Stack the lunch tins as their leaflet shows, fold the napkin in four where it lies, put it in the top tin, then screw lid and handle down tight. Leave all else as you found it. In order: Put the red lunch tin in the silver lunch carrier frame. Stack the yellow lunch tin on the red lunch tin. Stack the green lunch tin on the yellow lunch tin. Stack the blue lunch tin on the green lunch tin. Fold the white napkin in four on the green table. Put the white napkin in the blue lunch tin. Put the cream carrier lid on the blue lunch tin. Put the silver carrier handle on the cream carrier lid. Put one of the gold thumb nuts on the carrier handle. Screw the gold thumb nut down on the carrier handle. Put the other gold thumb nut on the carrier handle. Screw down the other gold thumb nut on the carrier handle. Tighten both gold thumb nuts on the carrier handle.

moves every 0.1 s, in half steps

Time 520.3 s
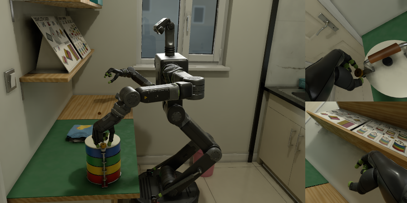C518 R419617730438557446457418462026t515518624i515575625m507543574r490540566l478539559e521649759 L455625485499600500593501537015t515474625i515432626m507456574r490459566l479461560e548574526

Lt500493500i500507500
Lt500497499i500503499
Lt501493498i501507498m500500499r500500499l500500499
Lt501489497i502511497m500500497r500500497l500500497
hold
Lm500500497r500500497l501500497
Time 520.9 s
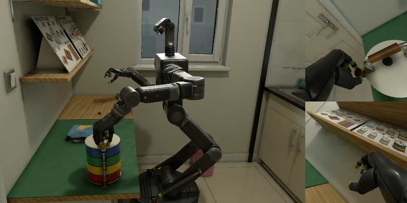C518 R419617730438557446457418462026t515518624i515575625m507543574r490540566l478539559e521649759 L455625485499600500593501537010t515471625i515436626m507456572r490459564l479461558e548574526

Li501509497m500500497r500500497
Lm500500497l501499498
Lm500500497r500500497l500500498
hold
Lm500500497r500499497l500500498
hold
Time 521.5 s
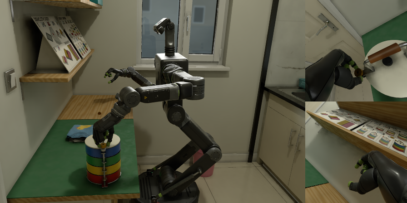C518 R419617730438557446457418462026t515518624i515575625m507543574r490540566l478539559e521649759 L455625485499600500593501537010t515471625i515436625m507456567r490460559l479460554e548574526

Lm500500497r500499498l500499498
hold
hold
Lt500490497m500499499r500499499l500499499
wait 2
Lt501496499i501504499m500501502r500501501l500501501
Lt500504500i500496500m500501503r500501503l500501502
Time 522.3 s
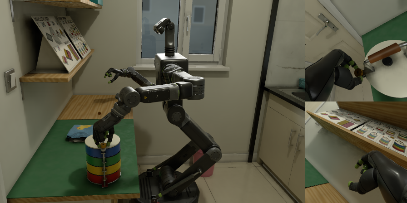C518 R419617730438557446457418462026t515518624i515575625m507543574r490540566l478539559e521649759 L455625485499600500593501537011t515471625i515435625m507456564r490459557l478459552e548574526

Lt500505500i500495500l501501503
Lm500500503r500500503
Lt500502500
Lm500500502r500500502l500500501
Lt500499500i500502500l500500501
Lt500495499i500506499m500500501l500500501
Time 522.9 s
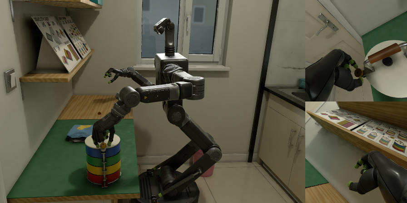C518 R419617730438557446457418462026t515518624i515575625m507543574r490540566l478539559e521649759 L455625485499600500593501537017t515475625i515431625m507456568r490459561l479460555e548574526

Lt501489499i501511499m500500501r500501501l500500501
Lt501487498i502513498
Lt498489498m500500501
Li502511497r500500501
Lt497489498i503511497m500500501l500500501
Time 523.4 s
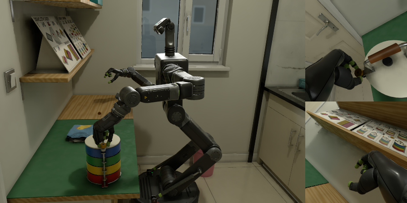C518 R419617730438557446457418462026t515518624i515575625m507543574r490540566l478539559e521649759 L455625485499600500593501537009t514471625i516436626m507456569r490460562l479460556e548574526

Lt497488498i504511497
Lt497487498i505512497
Lt497487498i504512497
Lt498486498i503513497
hold
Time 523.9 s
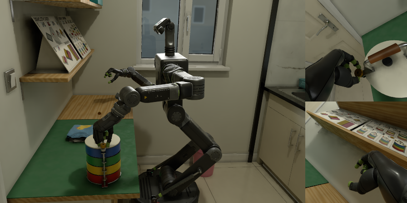C518 R419617730438557446457418462026t515518624i515575625m507543574r490540566l478539559e521649759 L455625485499600500593501537005t506467625i524439626m507456570r490460563l478460557e548574526

Lt501487498i500512496
Lt497498500i503502500
Lt495501500i504499500m500500501
Lt496503500i504498500
Lt500505500i499495500
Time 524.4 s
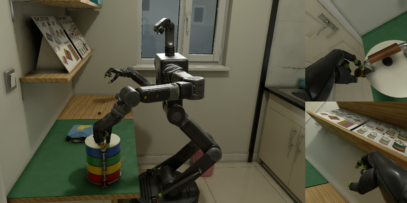C518 R419617730438557446457418462026t515518624i515575625m507543574r490540566l478539559e521649759 L455625485499600500593501537003t499466625i530440626m507456570r490460563l478460557e548574526

Lt508507500i493493500
Lt513508500i487493500
Lt513506500i487495500
Lt508500499i492501499
Lt504493498i497508498
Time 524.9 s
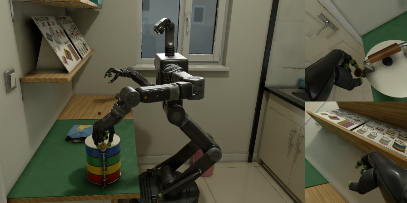C518 R419617730438557446457418462026t515518624i515575625m507543574r490540566l478539559e521649759 L455625485499600500593501537016t513475625i517431626m507456571r490460563l478460557e548574526

Lt502488498i500513498
Lt499489498i502512498
hold
Lt498489498i503510497
Lt498489498i504511497
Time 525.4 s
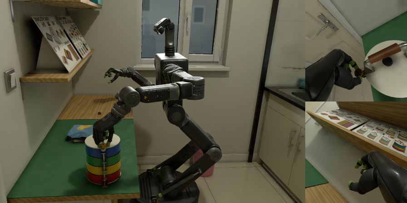C518 R419617730438557446457418462026t515518624i515575625m507543574r490540566l478539559e521649759 L455625485499600500593501537009t513470625i516436626m507456571r490460563l478460557e548574526

Lt497488498i505511497
Lt497487498i504512497
Lt497486498i503513497
Lt499486498i502513497
Li500513496
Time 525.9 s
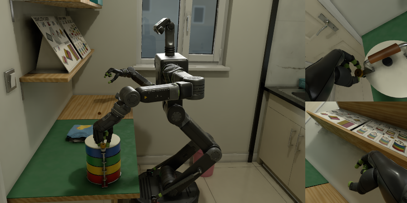C518 R419617730438557446457418462026t515518624i515575625m507543574r490540566l478539559e521649759 L455625485499600500593501537004t504466625i525439626m507456571r490460563l478460557e548574526

Lt497498500i502503499
Lt496500500i503500500
Lt495502500i504499500
Lt499503500i502497500
Lt505506500i496494500
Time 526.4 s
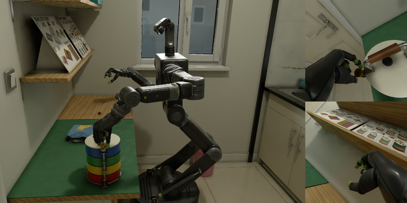C518 R419617730438557446457418462026t515518624i515575625m507543574r490540566l478539559e521649759 L455625485499600500593501537004t499467625i531439626m507456571r490460563l478460557e548574526

Lt511508500i489492500
Lt514507500i486494500
Lt511503499i490499499
Lt506496499i496505499
Lt502489498i499511498
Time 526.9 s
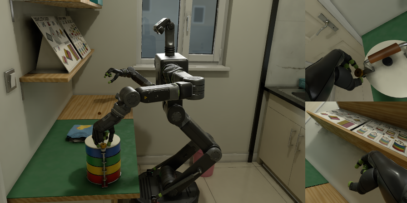C518 R419617730438557446457418462026t515518624i515575625m507543574r490540566l478539559e521649759 L455625485499600500593501537013t515473624i516433625m507456571r490460563l478460557e548574526

Lt501487498i501512498
Lt498489498
Li503511498
Lt497489498i503511497
Lt496488498i504511497
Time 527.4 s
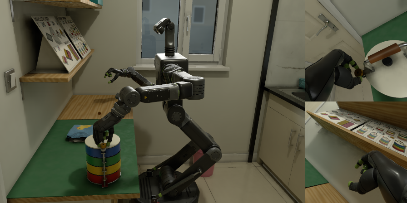C518 R419617730438557446457418462026t515518624i515575625m507543574r490540566l478539559e521649759 L455625485499600500593501537009t513470625i517436626m507456571r490460563l478460557e548574526

Li504512497
Lt497486498i505512497
Lt498486498i504513497
Lt499486498i501513497
Lt501487498i499513496
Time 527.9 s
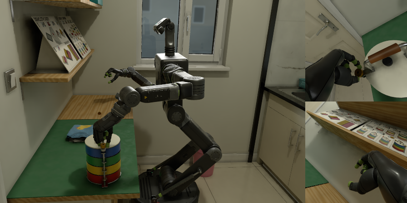C518 R419617730438557446457418462026t515518624i515575625m507543574r490540566l478539559e521649759 L455625485499600500593501537003t504466625i527440626m507456571r490460563l478460557e548574526

Lt496499499i502501499
Lt495502500i504499500
Li503497500
Lt502506500i499495500
Lt509507500i492493500
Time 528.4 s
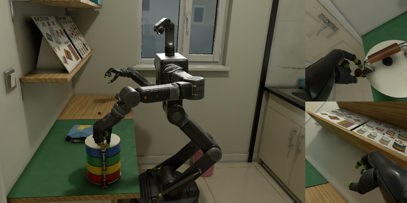C518 R419617730438557446457418462026t515518624i515575625m507543574r490540566l478539559e521649759 L455625485499600500593501537006t499468625i530438626m507456571r490460563l478460557e548574526

Lt514508500i487493500
Lt513504500i488497500
Lt508498499i493503499
Lt503491498i498509498
Lt501488498i500512498
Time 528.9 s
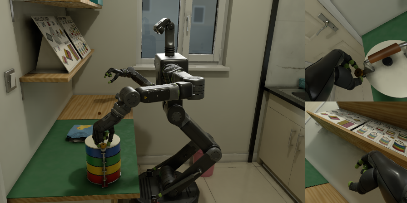C518 R419617730438557446457418462026t515518624i515575625m507543574r490540566l478539559e521649759 L455625485499600500593501537011t515471624i516435625m507456571r490460563l478460557e548574526

Lt498489498i501511498
Li502511498
Lt498489498i504511497
Lt497489498i504511497
Lt496488498i504512497
